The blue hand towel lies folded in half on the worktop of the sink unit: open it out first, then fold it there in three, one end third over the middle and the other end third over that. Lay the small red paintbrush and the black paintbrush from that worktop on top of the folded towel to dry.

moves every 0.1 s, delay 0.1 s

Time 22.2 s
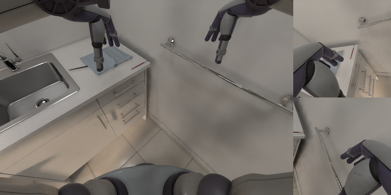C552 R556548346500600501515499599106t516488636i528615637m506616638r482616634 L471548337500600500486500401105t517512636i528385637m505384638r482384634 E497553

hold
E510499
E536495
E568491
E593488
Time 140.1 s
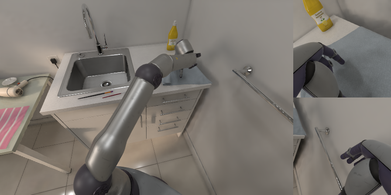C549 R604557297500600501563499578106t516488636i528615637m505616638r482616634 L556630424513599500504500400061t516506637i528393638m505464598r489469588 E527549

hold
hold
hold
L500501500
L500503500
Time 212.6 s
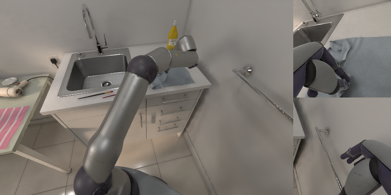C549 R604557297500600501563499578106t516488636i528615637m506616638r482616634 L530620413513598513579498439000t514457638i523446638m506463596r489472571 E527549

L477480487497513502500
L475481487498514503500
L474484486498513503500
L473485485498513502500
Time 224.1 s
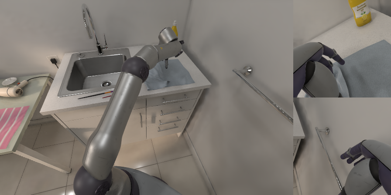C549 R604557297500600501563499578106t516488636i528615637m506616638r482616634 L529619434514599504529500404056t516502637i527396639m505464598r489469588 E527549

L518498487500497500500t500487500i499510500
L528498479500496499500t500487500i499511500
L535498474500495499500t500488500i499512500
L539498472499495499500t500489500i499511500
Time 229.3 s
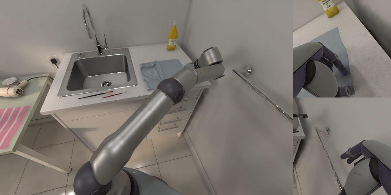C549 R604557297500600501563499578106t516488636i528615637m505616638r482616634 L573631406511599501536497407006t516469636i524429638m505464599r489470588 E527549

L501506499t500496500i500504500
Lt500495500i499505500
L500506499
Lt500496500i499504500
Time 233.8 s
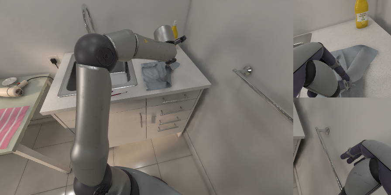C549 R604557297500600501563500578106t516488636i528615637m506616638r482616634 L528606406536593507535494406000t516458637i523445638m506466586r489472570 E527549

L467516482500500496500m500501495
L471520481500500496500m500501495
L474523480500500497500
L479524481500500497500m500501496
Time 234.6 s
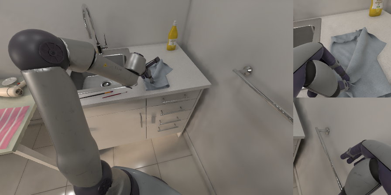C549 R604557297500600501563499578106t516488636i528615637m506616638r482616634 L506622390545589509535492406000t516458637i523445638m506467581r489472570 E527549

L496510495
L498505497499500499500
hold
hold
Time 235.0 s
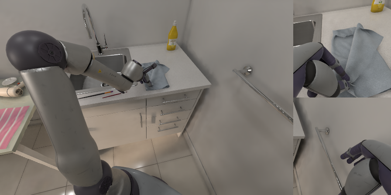C549 R604557297500600501563499578106t516488636i528615637m505616638r482616634 L504627388546588509535492407000t516458637i523445638m505467581r489472570 E527549

hold
hold
hold
L500500501501500500500
hold
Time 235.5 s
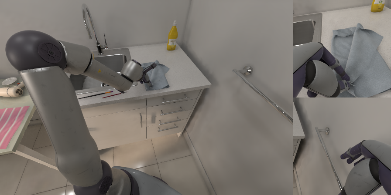C549 R604557297500600501563499578106t516488636i528615637m505616638r482616634 L504627388546588509535491407000t516458637i523445638m505467581r489472570 E527549

hold
hold
L499501500
L499502499
L499502499500501501500
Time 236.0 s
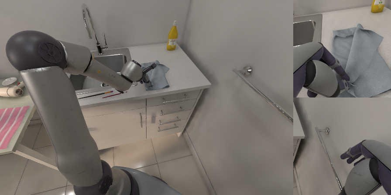C549 R604557297500600501563499578106t516488636i528615637m505616638r482616634 L504627388546588510535492407000t516458637i523445638m505467581r489472570 E527549

L499502499
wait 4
Lt505463482m500501498
Lt503474489i498523487m500500502r500500504
Lt501497498i500500497m500499511r500499510
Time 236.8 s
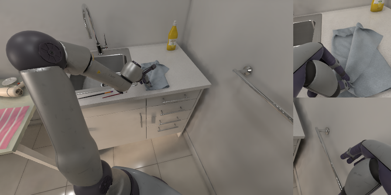C549 R604557297500600501563499578106t516488636i528615637m505616638r482616634 L504628388546589509534492406000t516458637i523445638m505467581r489472570 E527549

Lt500513500i501483500m500499513r500499510
Lt500516500i502481500m500497514r500498510
Lt500516501i502481501r500498510
Lt500506500i501493500m500497506
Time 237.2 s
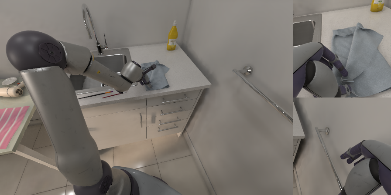C549 R604557297500600501563499578106t516488636i528615637m505616638r482616634 L504628388546589509534492406006t516470637i524428638m505466595r489471582 E527549

Li500500501
Lt500499500
hold
hold
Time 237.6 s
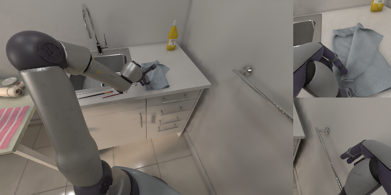C549 R604557297500600501563499578106t516488636i528615637m505616638r482616634 L504628388546589509534492406011t517473637i525426639m505464598r489470588 E527549

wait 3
L498497500
L497493500500500501500
L498486502500501503500
L500481505500503505500
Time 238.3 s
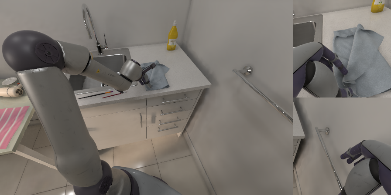C549 R604557297500600501563499578106t516488636i528615637m505616638r482616634 L503626388545589509534493406011t517472637i525426639m506464598r489470588 E527549

L503478509499507508500
L508478513499510510500
L515484518500511511500
L520490523501512512500
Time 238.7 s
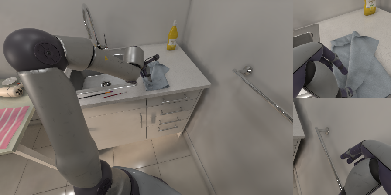C549 R604557297500600501563499578106t516488636i528615637m505616638r482616634 L505617392535594504524495403011t517472637i525426639m505464598r489470588 E527549

L523494526501513512500
L524496527501513511500
L525497528502513511500
L524497528503513511500
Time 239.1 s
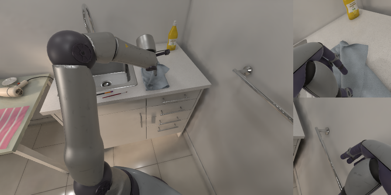C549 R604557297500600501563499578106t516488636i528615637m505616638r482616634 L514615404518598499505498400011t517472637i525426639m505464598r489470588 E527549

L523498527503512511500
L523500525503512511500
L521502522504511512500
L519504521505510512500
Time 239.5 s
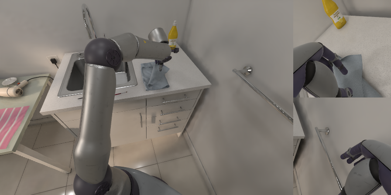C549 R604557297500600501563499578106t516488636i528615637m505616638r482616634 L523614415502600501486501401011t517472637i525426639m505464598r489470588 E527549

L518505519506509512500
L517506519507509512500
L517507519507509512500
L516507518506509512500
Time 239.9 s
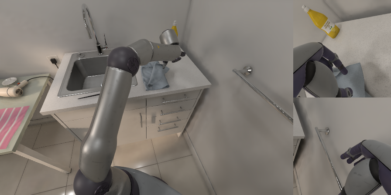C549 R604557297500600501563499578106t516488636i528615637m506616638r482616634 L530616423486599509474505404011t517472637i525426639m505464598r489470588 E527549

L514509515505507510500
L510511512504505507500
L506511508502503503500
L503508505501501501500
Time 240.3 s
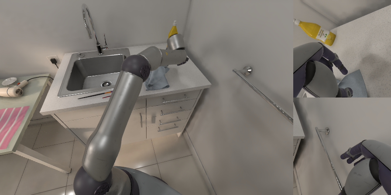C549 R604557297500600501563499578106t516488636i528615637m505616638r482616634 L535621430472594519462507408011t517472637i525426639m506464598r489470588 E527549

L502505502
hold
hold
hold
L500501500
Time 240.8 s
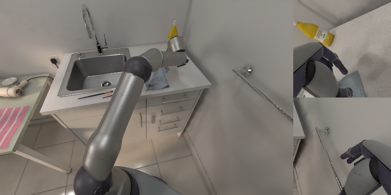C549 R604557297500600501563499578106t516488636i528615637m506616638r482616634 L536623431472594519462507408011t517472637i525426639m506464598r489470588 E527549

L500504500
L499509500
L499512499501501500500
L500512499
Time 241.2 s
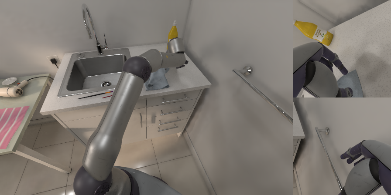C549 R604557297500600501563499578106t516488636i528615637m506616638r482616634 L536625431472594519462507408011t517472637i525426639m505464598r489470588 E527549

L500511500
L500509500
L500505500
hold
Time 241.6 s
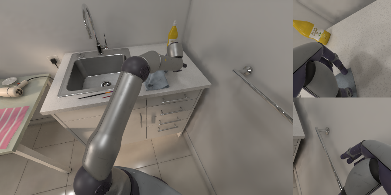C549 R604557297500600501563499578106t516488636i528615637m505616638r482616634 L536629431472594520461508408011t517472637i525426639m506464598r489470588 E527549

hold
L500500500
hold
hold
hold
L500500499
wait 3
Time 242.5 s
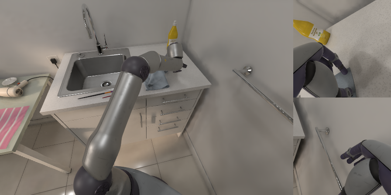C549 R604557297500600501563499578106t516488636i528615637m505616638r482616634 L536630431472594520461508408011t517472637i525426639m506464598r489470588 E527549

L500501500
L500503500
L500503500
L500503500
L500503500
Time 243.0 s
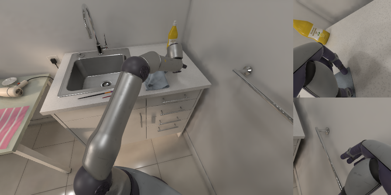C549 R604557297500600501563499578106t516488636i528615637m506616638r482616634 L536630431472594520461508408011t517472637i525426639m505464598r489470588 E527549

hold
L500504500
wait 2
L499503501499500500500
L499504501498500501500
L500504501498500502500
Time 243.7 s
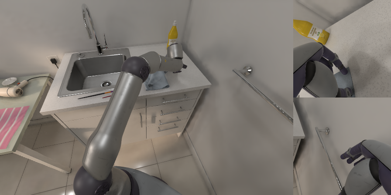C548 R604557297500600501563499578106t516488636i528615637m506616638r482616634 L536631431472594520461508408010t516472637i525426639m506464598r489470588 E527549

Lt501500501
hold
hold
L499505500t501500500
hold
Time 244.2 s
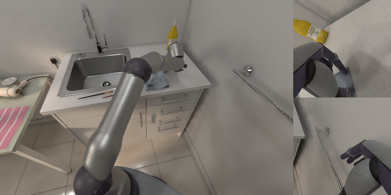C548 R604557297500600501563499578106t516488636i528615637m505616638r482616634 L536631431471594518461506408010t516471637i524426639m505464598r489470588 E527549

Li500500499
Lt500494500i499506500
hold
L500504501
Lt500494500i499507500
Lt500495500i499508500
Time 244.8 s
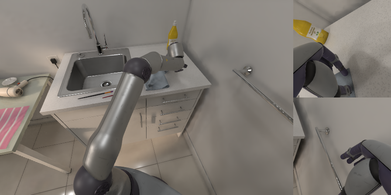C549 R604557297500600501563499578106t516488636i528615637m506616638r482616634 L536631431471594518461506408003t516466637i524430639m506464598r489470588 E527549

Lt500495500i499508499
Lt500494500i499509499
Lt500494500i499509499
L499505499t500493499i499508499
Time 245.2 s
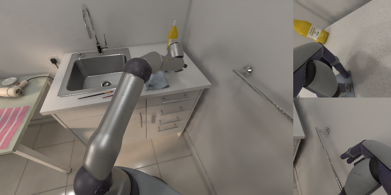C549 R604557297500600501563499578106t516488636i528615637m506616638r482616634 L536630431471594519461506408000t517462638i523436639m506463599r489470588 E527549

Lt499492499i499508498
Lt499492499i499508498
Lt499492499
L499504500499500500500t500491499
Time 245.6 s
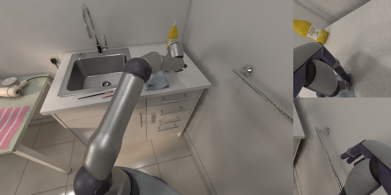C548 R604557297500600501563499578106t516488636i528615637m505616638r482616634 L536631431471594518461506408000t517459638i523445638m505462599r489470588 E527549

Lt500490498i500504499
Lt501476491i498519491m500502496r500501496
Lt503463483i497531482m500502495r500502495
Lt505458478i497537476r500502495
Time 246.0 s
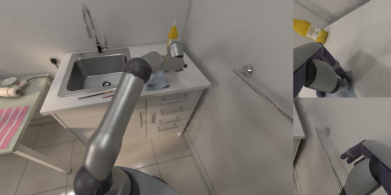C548 R604557297500600501563499578106t516488636i528615637m506616638r482616634 L536631431471594518461505408000t517457638i523446638m505462599r489470588 E527549

Lm500502495r500501495
Li497535477m500502495r500501495
Lr500501495
L500500500500500500500m500502495r500501495
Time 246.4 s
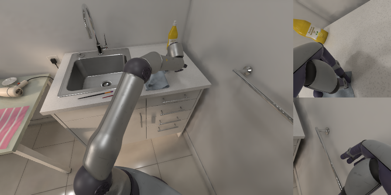C549 R604557297500600501563499578106t516488636i528615637m505616638r482616634 L536631431471594518461505408000t515454637i522448637m505461598r489472581 E527549

L499500500r500501495
L498497501500499499500t506464482i497532480r500501495
L497492502500498497500t505471487i498525486m500502495r500500495
L496486503499498495500t504478491i498518491r500500495
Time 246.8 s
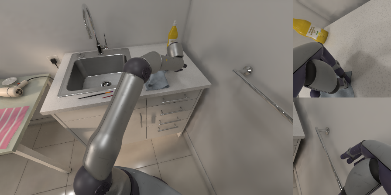C549 R604557297500600501563499578106t516488636i528615637m506616638r482616634 L536630431471594518461505408000t514454637i522448637m505461597r489473575 E527549

L494484503498497495500t504476491i498520490
L494486503498497495500t505472488i498524487r500499498
L496489502498498496500t505468485i498528484
L497493502t501499499i500498500r500499505
